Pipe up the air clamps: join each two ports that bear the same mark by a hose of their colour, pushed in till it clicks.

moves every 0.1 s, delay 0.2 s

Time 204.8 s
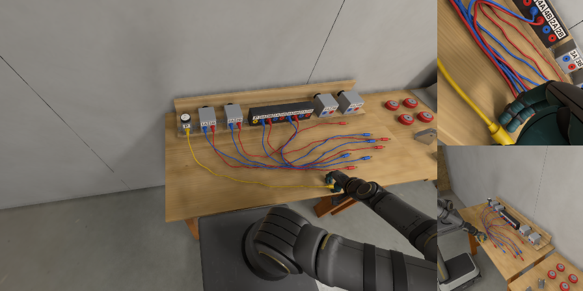C555 R606668326512599503499497600022t512522604i520557605m506557605e582570245 E491555

R501501500i499493498
Ri500494499m500495499
R500500500
R500500500499499500500t500508497i499493498m500494498
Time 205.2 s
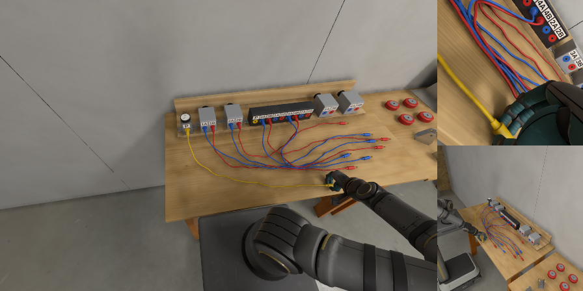C555 R606668326512599503499497600009t513531602i519553604m505553604e582571245 E491555

R500498500499498500500t500509497i499493498m500494498
R499488501499496500500t500510497
R496475505500492500500t501510497
R488461512500483500500t500506498i500497499m500497499
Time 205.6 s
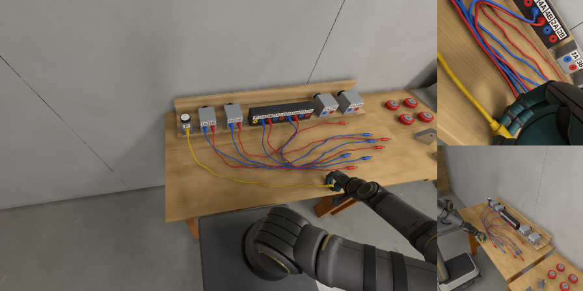C555 R606668326512599502497498600009t513530603i520552604m505552604e581571244 E491555

R479455521500475500500
R469458530500469500500t501507498m500496499
R461467538499467500500t501509497i499495499m500495498
R455478544499466500500t501511497
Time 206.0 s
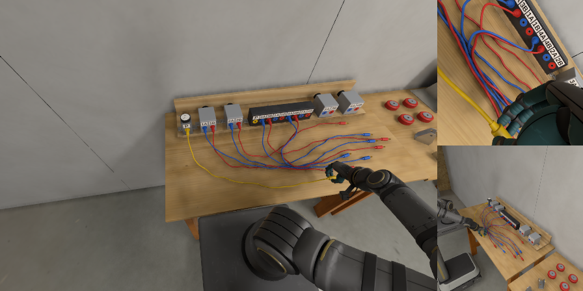C555 R600654332511599505472498596010t513530603i520552604m505552604e581574239 E491555

R452485546499466500500t501511496i499494499m499494498
R452491547500466500500t500506498i499497499m499496499
R451494547500466500500
R451497547500467500500t501507498i500496499m500496498e520520559
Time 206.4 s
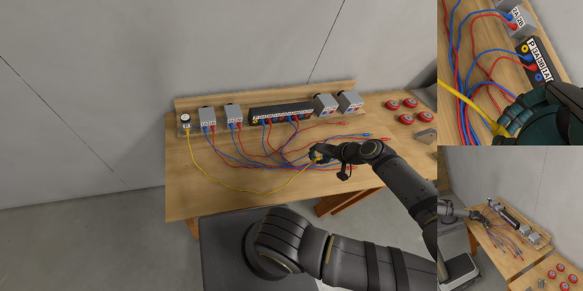C555 R584647347509599508436499577009t513530603i520552605m505552605e589578251 E491555

R451499547500467500500t501509497i500495499m500495498
R451502547500467500500t501511496
R452504547500466500500t501512496i499494498m500495498
R451507547500466500500t501513496i499493498m500493498
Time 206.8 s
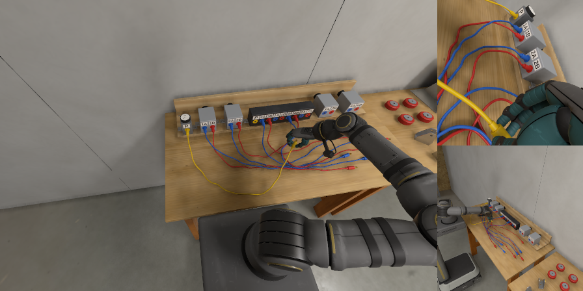C555 R567646363505599510411499546009t513530603i520552605m505551604e594585273 E491555

R452508547500467500500m500493497
R454513546500467499500m499492497
R458517544500469499500
R468522536501476499500
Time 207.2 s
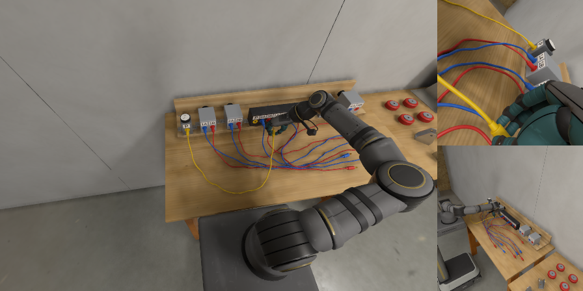C555 R551649379500599511400500507008t513530604i520552605m506551605e589592299 E491555

R479523527501485500500
R490517515
R496509506
hold
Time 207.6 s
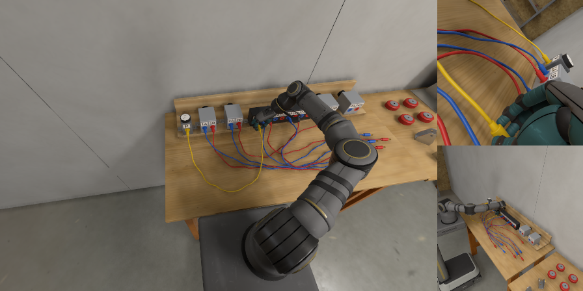C555 R542657390498599511401500483008t513530604i520552605m505551605e579599315 E491555

hold
hold
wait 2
R500499500
hold
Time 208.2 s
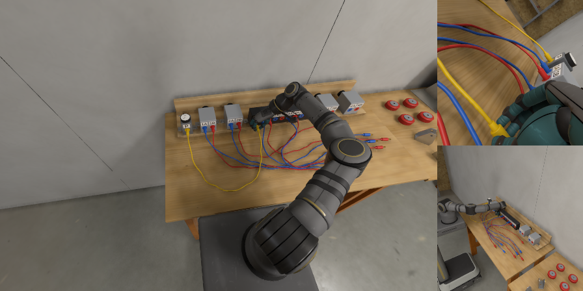C555 R541658390498599511401500484008t513530604i520552605m505551605e579600315 E491555

hold
R500499502500498500500t501517493i499491497m500491496
R500499504500496500500t502518492
R499499506500496500500t502519492i498490497m500490496
R499499507
R499499508
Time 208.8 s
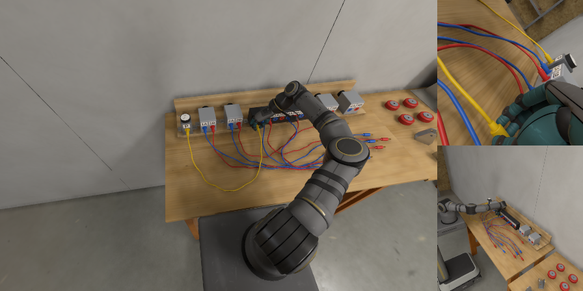C555 R541657391498599511402500480008t513531603i520551605m505551605e577600317 E491555

R499500508
R499500510
R498500511
R499499510
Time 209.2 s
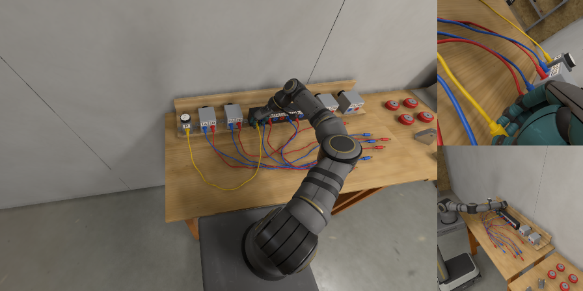C555 R541657394498599511402500480008t514531603i520551606m506550605e575601320 E491555

hold
hold
Rt498518493m499490495
hold
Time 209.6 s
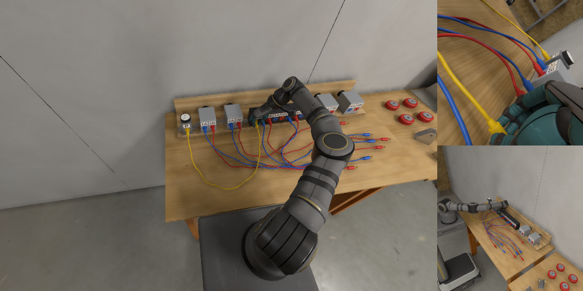C555 R541657396498599511402500480007t516531603i520552606m506550605e572601322 E491555

Rt498513495i499492497m499492496
R500500501t499505498i500497499m500497499
R501500498500499500500t500499500i500501500m500501500
R502502489502493499500t500499500i500501500m500501500e510501491
R504504481503488498500t500499500i499502500m500502500
R504503481503489498500t500498500i500502500m500502500
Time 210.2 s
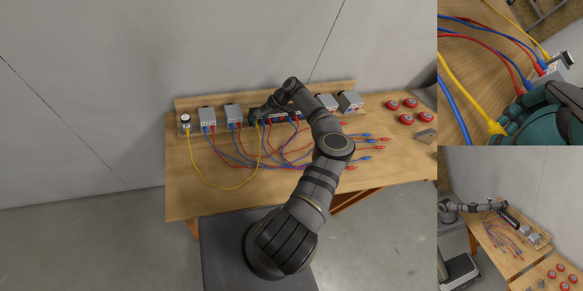C555 R541657395498599512403500478011t516529604i520553606m506552605e573601321 E491555

R503501489502494499500i500502500m500502500
hold
R500500500t499498500
Rt498498500i500499500m499500500
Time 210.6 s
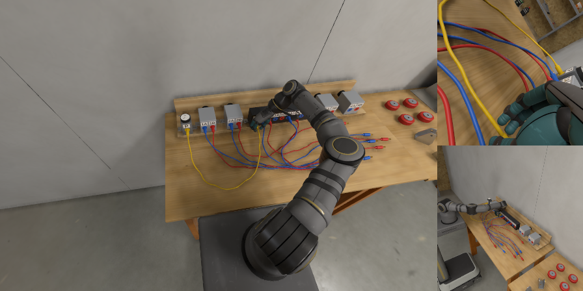C555 R542658390498599515405503468015t515527604i520555606m506554605e577601318 E491555

R499500500500499500500t497501501i500496500m499497500
R500500500502493499500t498503501i500493500m499495500
R500500500504487498500t499504500i500493499m500495500
R500500499505482498500t500505500i500493500m500495500
R500500499505482498500t500505500i500493500m500495500
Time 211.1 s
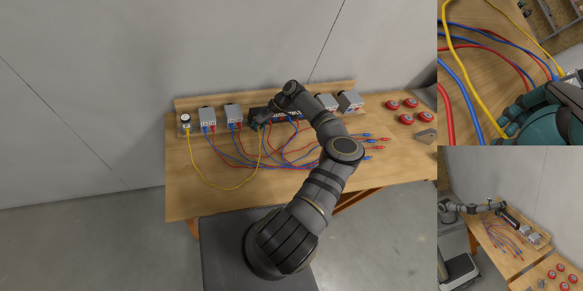C555 R542658390498599516408504462009t513529605i520550606m505550605e576601318 E491555

R500500500503486498500t500501500i500493499m500495500
Rt500500499i499491498m500495500
Ri499495499m500495500
Rt500510497i498493498m500497498
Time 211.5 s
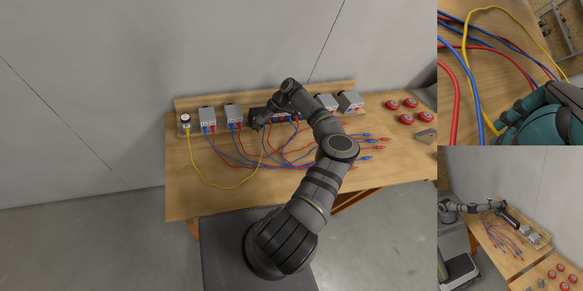C555 R542658390497598520416508447004t513529605i521546607m505545606e574601320 E491555

Rt502525490i496486494m499491493
R500500502501501500500t504537481i494480490m498485489
R500500503t505539477i492480489m498484489
R500499504m498483489
